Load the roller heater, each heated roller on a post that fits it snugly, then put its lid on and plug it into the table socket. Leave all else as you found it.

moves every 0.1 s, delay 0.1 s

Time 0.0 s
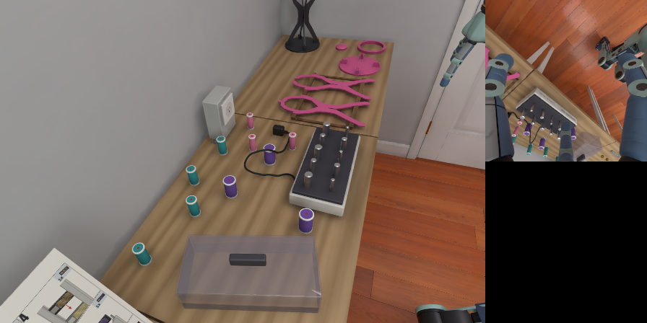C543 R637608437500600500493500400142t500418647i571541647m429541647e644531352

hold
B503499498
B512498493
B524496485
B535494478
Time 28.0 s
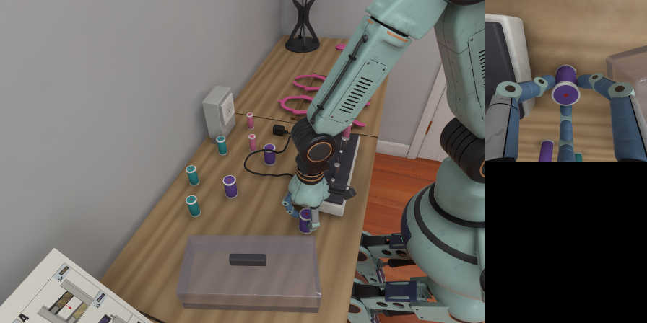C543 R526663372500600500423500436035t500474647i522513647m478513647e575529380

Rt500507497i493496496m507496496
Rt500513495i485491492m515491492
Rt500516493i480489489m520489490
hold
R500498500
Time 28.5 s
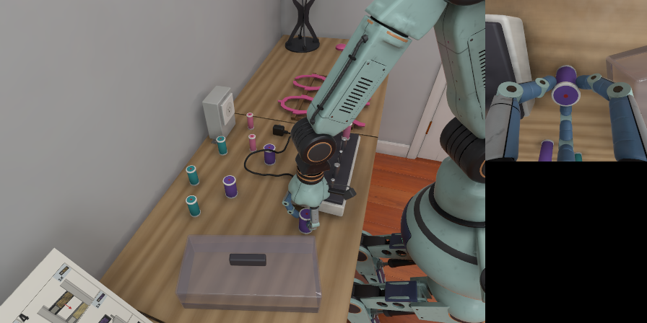C543 R526664372500600500423500436031t500477646i521512646m479512645e575529380

R500488501t500514494
R500476502500501500500
R501466506500504500500
R502460512500508500500
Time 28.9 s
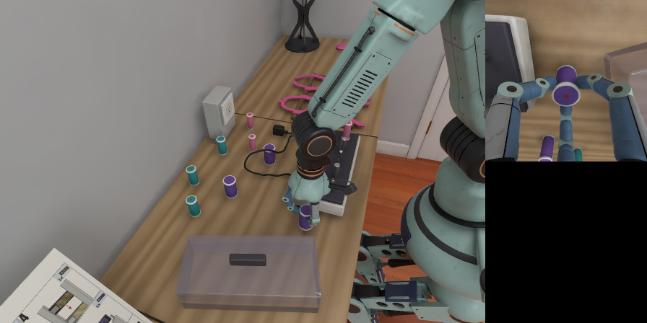C543 R526658373500600500423500437031t500477646i521512646m479512645e580527381

R503459521500510500500
R504461529500510500500
R503465534500510499500
R504471535501510499500
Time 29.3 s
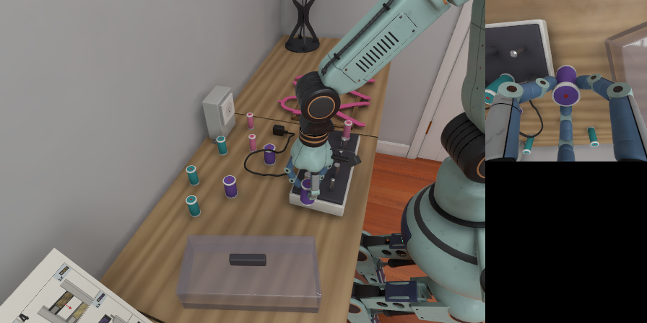C543 R528641381499600499415499448031t500477646i521512646m479512645e595523382

R504482533501508500500
R505492530501507500500
R503505520
R501513509
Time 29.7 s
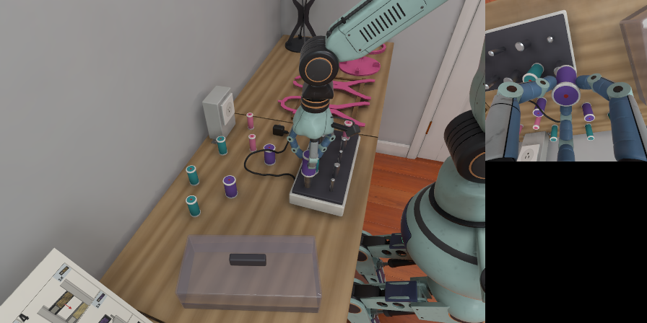C543 R530632395499600499409499459031t500477646i521512646m479512645e602521381

R500511503
hold
hold
hold
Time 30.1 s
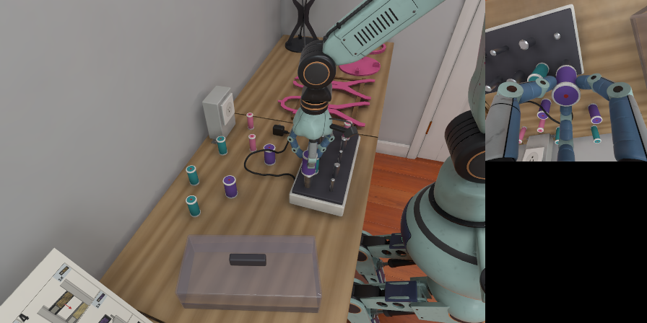C543 R531636398500600500409500460031t500477646i521512646m479512645e599522381

R500503500
R501507500
R501510500
R500512500
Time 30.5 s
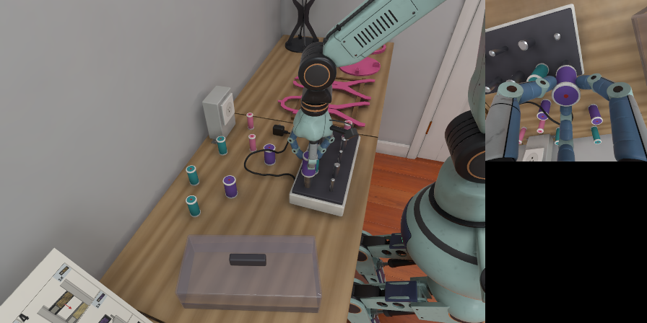C543 R531638398500600500409500460031t500477646i521512646m479512645e598522382

R499516500
R499520500
R500520500
R500516500
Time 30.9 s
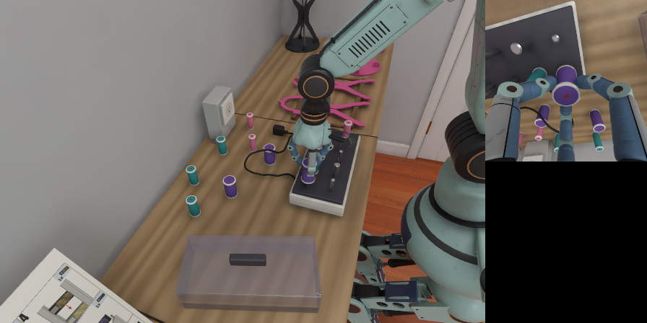C543 R531644398500600500409500459031t500477646i521512646m479512645e593523383

R500510500i481491490m519491490
R500506500
R500503500
hold
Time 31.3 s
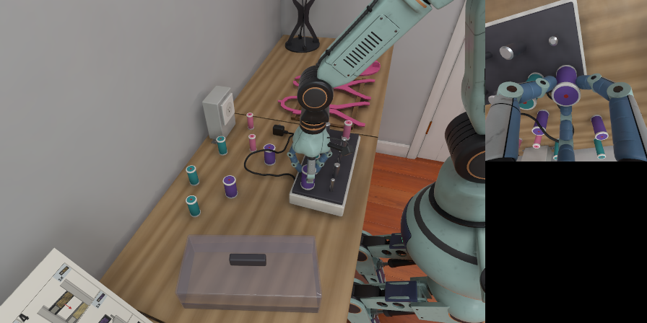C543 R531650398500600500409500460031t500477646i521512645m479512645e590524384

hold
Rt500510496i485493493m515493493
Rt500503499i495498498m505498498
Rt500499500i501500500m499500500
Rt500497500i503501500m497501500
Rt500495500i504502500m496502500
Rt500492500i506504500m494504500
Rt500493501m495503501
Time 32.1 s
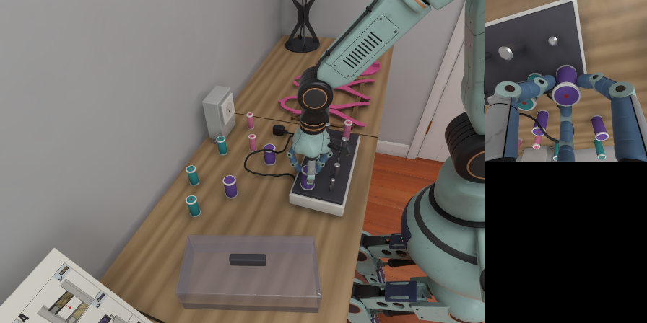C543 R531650398500600500409500460037t500474646i524513646m477513646e590524384

Ri503502501
R500498500
R499488499
R496477499
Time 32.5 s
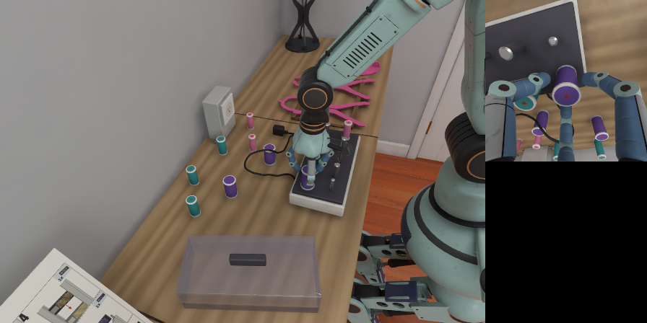C543 R531650398500600500409500460049t500467647i528516647m472516646e590524384

R481476502500496500500
R463482505500492500500
R451494506500490499500
R448504506500489500500
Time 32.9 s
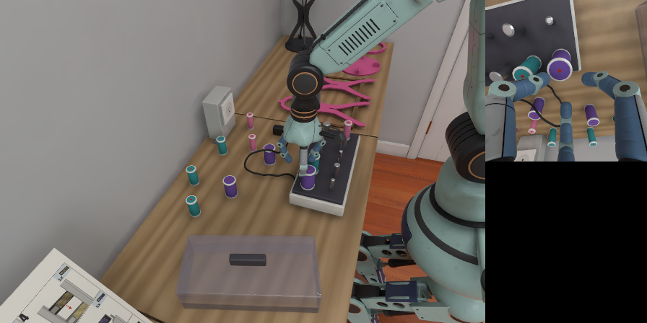C543 R523640399500600500411500454049t500467647i528516647m472516647e589524384

R448510506500488500500
R448513506500488500500
R449515506500488501500
R450517506500488501500
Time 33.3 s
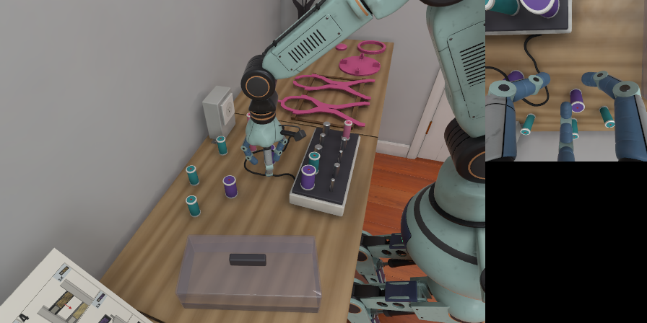C543 R500644402501600500420501440049t500467647i528516647m472516647e570533388

R455517504500490501500
R463517503500493502500
R474516503500496502500
R483514503
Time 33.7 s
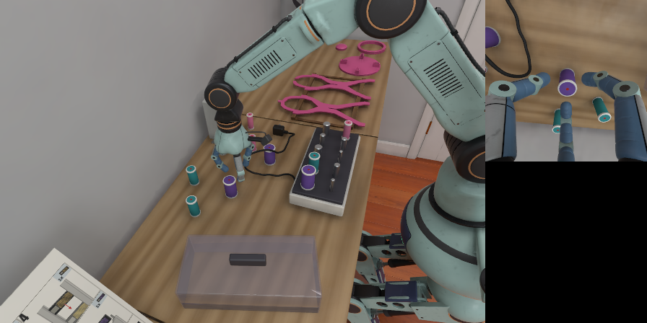C543 R481651405501600500430501429049t500467647i528516647m472516647e554544391

R491509502
R497503500
hold
hold
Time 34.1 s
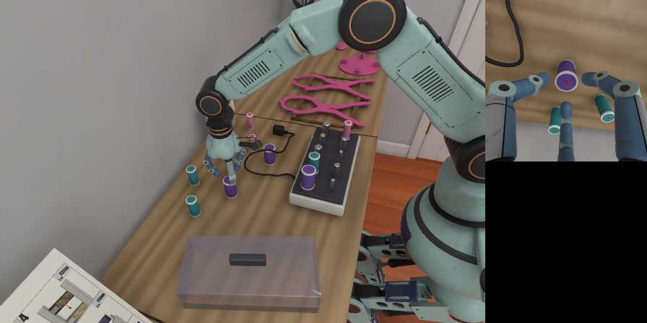C543 R476655406500600500431500428049t500467647i528516647m472516647e550548392

R499509500i501501500
R498518500
R499521500
R500517500
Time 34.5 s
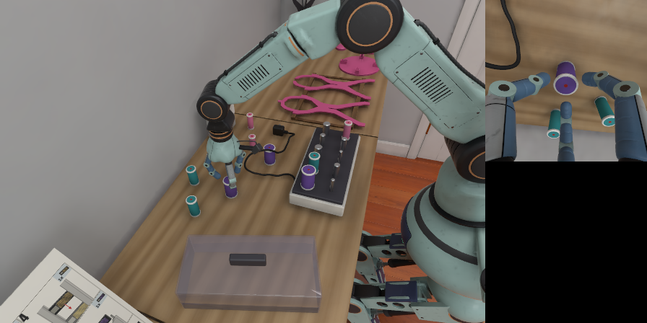C543 R476659406500600500431500428050t500467647i529517647m472516647e548550392

R500509500
R500503500
hold
hold
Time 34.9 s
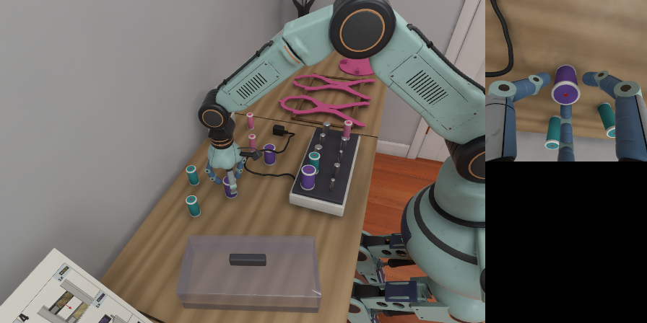C543 R476663406500600500431500428050t500467647i529517647m472516647e547552392

Rt500506500i495497500m505497500
Rt500503500i498498500m502499500
Rt500507498i491494497m509495497
Rt500505500i495497500m504498500
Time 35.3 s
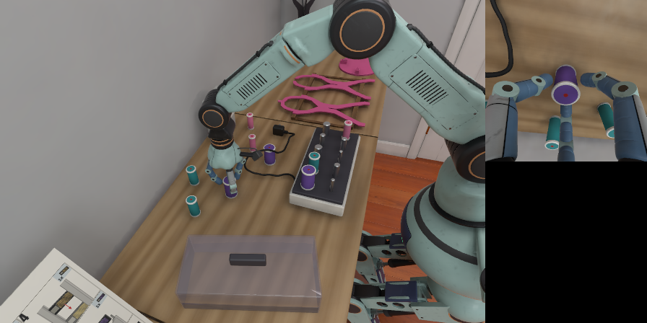C543 R476663406500600500431500428043t500471647i526515647m474515647e547552392

hold
Rt500500501i501501501m499501501
Rt500504498i493496497m506496497
Rt500510496i486492493m514492494
Rt500515493i481489490m519489490
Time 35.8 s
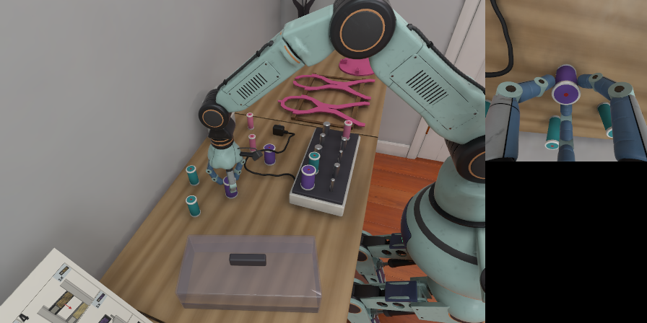C543 R476663406500600500431500428035t500475646i522513646m478513646e547552392

Rm518490491
Rt500513494
hold
hold
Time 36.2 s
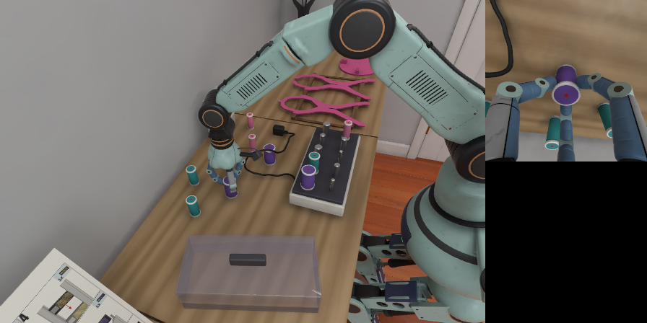C543 R476663406500600500431500428031t500477645i521511645m480512645e547552392

R503489501
R507477503
R517471506
R527472508
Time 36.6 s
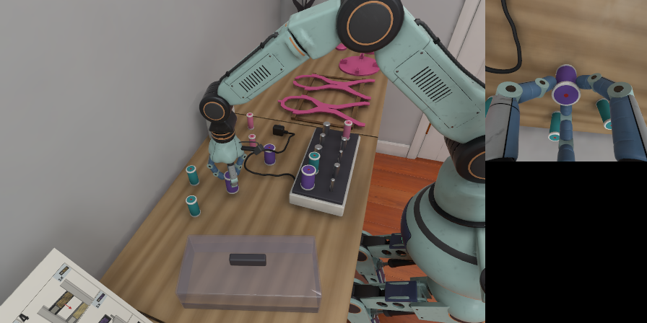C543 R478657407500600500431500428031t500477645i521511645m480512645e549549392

R535473511
R539475513
R543477513
R545479513
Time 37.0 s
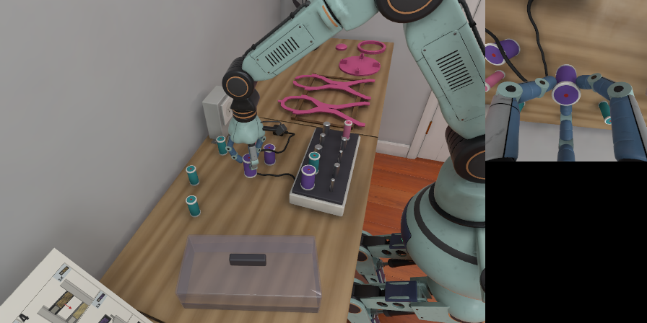C543 R494646411499600500431499428031t500477645i521511645m480512645e563538391

R546480514
R546482515
R546483516
R545484517
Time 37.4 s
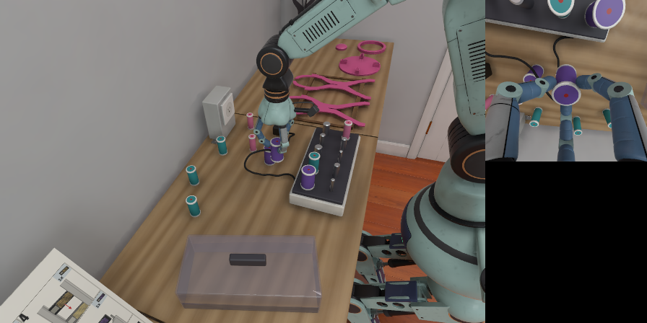C543 R514638416499600500431499428031t500477645i521511645m480512645e580528389

R544488516
R543492514
R539496512
R534500511
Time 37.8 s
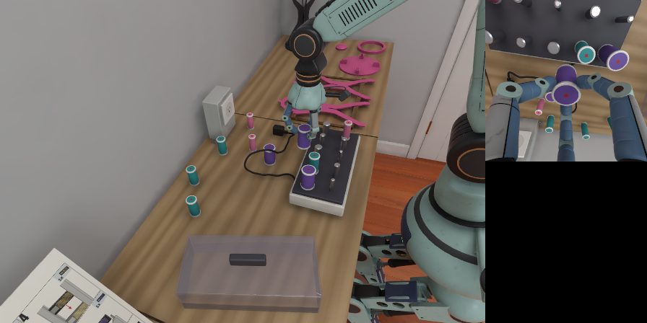C543 R533633422499600500431499428031t500477645i521511645m480512645e594523384

R522507507
R513512504
R506510502501500499500t500512495i482492492
hold
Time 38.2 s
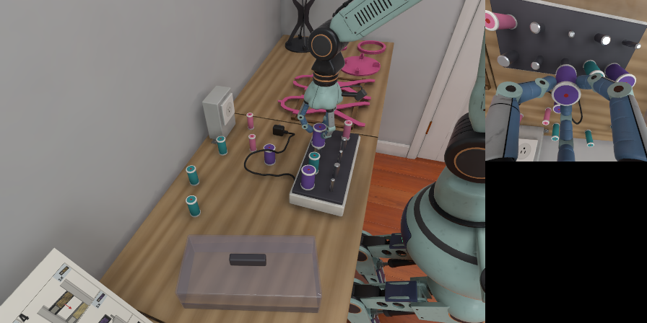C543 R542636424500600500431499428031t500477645i521511645m480512645e598522381

hold
hold
R500502500
R500505500
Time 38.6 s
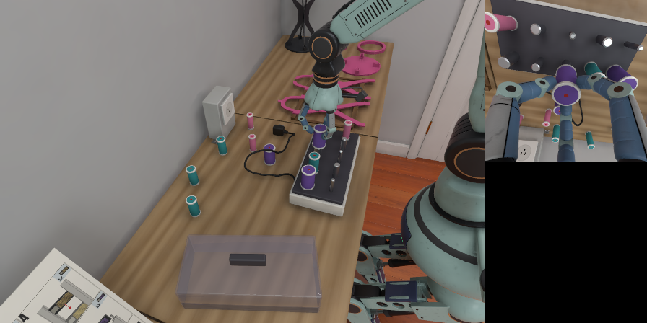C543 R542637424500600500431500428031t500477645i521512645m480512645e598522382

R500508499
R500511499
R500517500
R499520501
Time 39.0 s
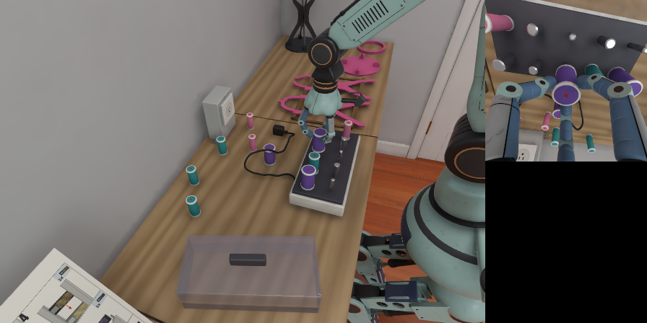C543 R542641424500600501431500428031t500477645i521512645m479512645e596523383

R499519501
R500516501
R501511500
R501506500
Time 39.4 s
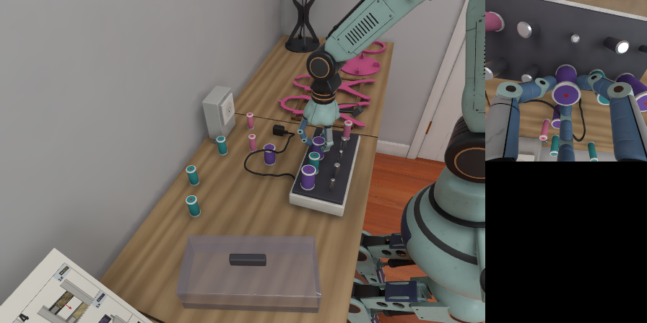C543 R542649425500600500431500428031t500477645i521512645m479512645e591524387

R500502500
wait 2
Rt500506498i491495496m509496496
Rt500501500i499500500m501500500
Rt500498500i502501500m498501500
R500501500t500496500i503502500m497502500
Rt500494500i505503500m495503500
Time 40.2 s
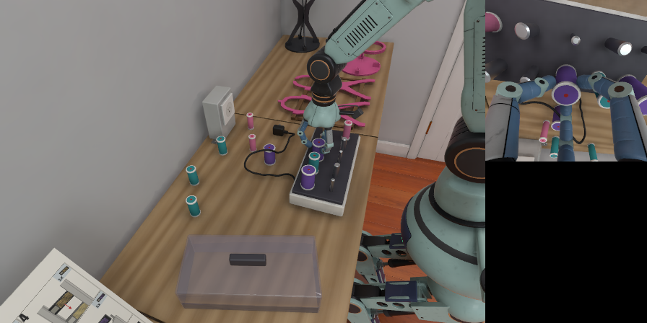C543 R542650424500600501431500428034t500475646i522512646m478512646e590524387

Rt500493501i506504501m494504501
Rm496503501
hold
R500493500
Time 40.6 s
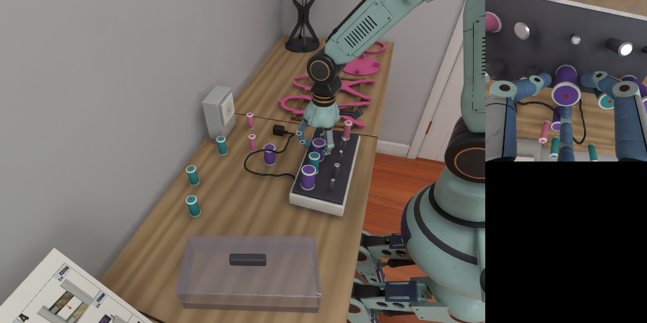C543 R542650424500600500431500428048t500468646i528516646m473516646e590525387

R499481501m499500500
R488475504
R471478509500501500500
R457486515
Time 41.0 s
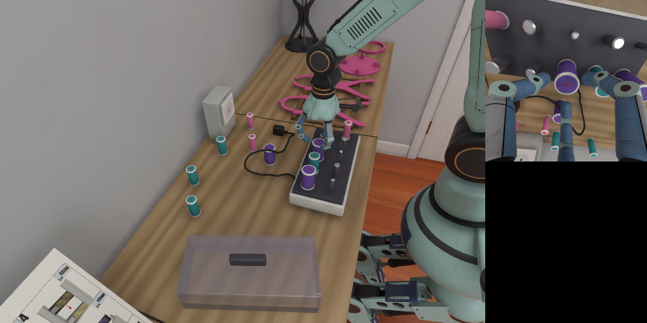C543 R540643425500600501431500428050t500467647i529517647m472516646e593524385

R451495517500501500500
R450502518500502500500
R450506518500502500500
R450509517500502501500
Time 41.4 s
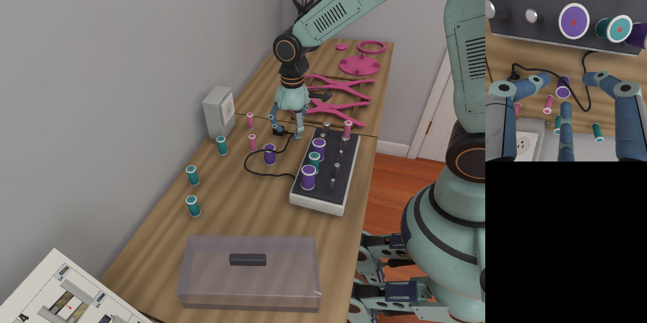C543 R520640433501600501429501429050t500467647i529517647m472516646e580529393

R448511516500502501500
R448512516
R450512516500501501500
R451512517500502501500
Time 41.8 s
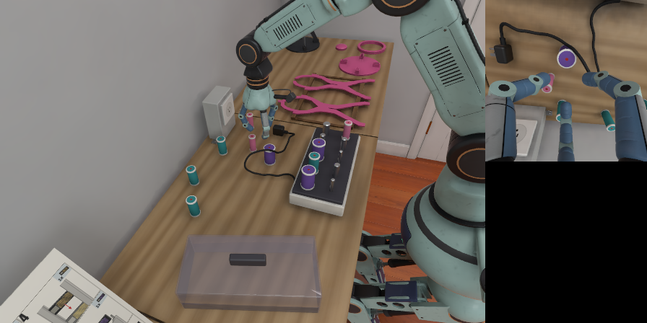C543 R499644441501600500428501431050t500467647i529517647m472516646e564540402

R452513517
R456514515501501501500
R461515513501501501500
R469515511500501501500
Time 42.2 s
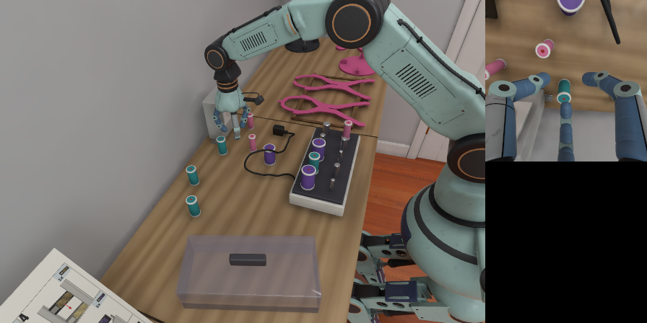C543 R478649449501600500426501433050t500467647i529517647m472516646e549557409

R477515509
R486511505
hold
R499501500
